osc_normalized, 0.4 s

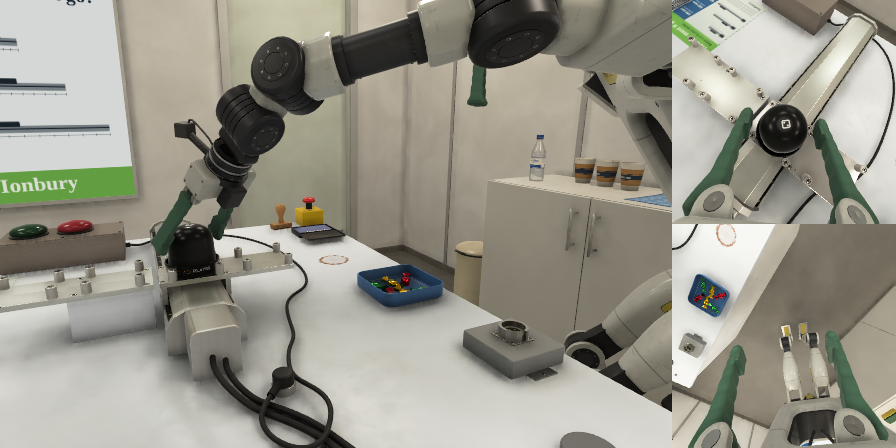R 429 69 361, 0 0 -100, 0 -100 0, 124. L 850 566 135, 62 -17 -76, -26 -97 0, 96. Camera 360 1155 330, 35 -91 -24, -93 -36 -1

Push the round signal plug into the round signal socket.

[0.000, 0.000, 0.000, 0.000, 0.000, 0.000, -1.00, -0.155, 0.098, 0.319, 0.163, 0.081, -0.194, -0.54]
